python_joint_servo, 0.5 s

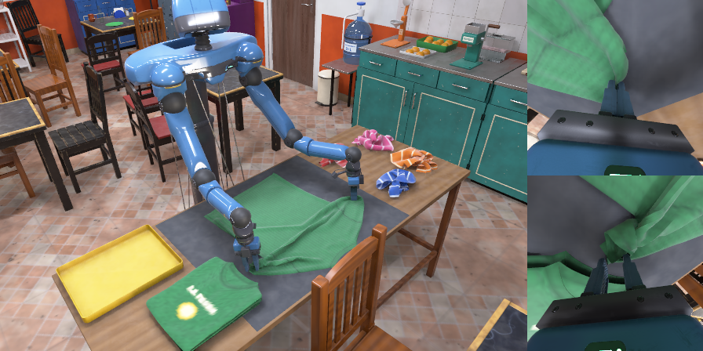R joints 8 37 63 2 -87 37, 688 -296 831, 22 0 -98, 69 71 15, 29. L joints 13 37 61 2 -91 27, 664 347 825, 14 0 -99, -64 76 -9, 4. Torso joints 637. Base. Camera 1566 -929 1981, -65 52 -56, 65 76 -3
right.servo_j([0.144, 0.641, 1.098, 0.034, -1.524, 0.640])
right.gripper.move(0.029)
left.servo_j([0.233, 0.649, 1.072, 0.034, -1.584, 0.470])
left.gripper.move(0.004)
torso.move(0.637)
base.move(0.000, 0.000, 0.000)

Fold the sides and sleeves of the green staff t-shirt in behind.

right.servo_j([0.143, 0.652, 1.217, 0.030, -1.660, 0.646])
right.gripper.move(0.030)
left.servo_j([0.234, 0.649, 1.073, 0.035, -1.584, 0.469])
left.gripper.move(0.002)
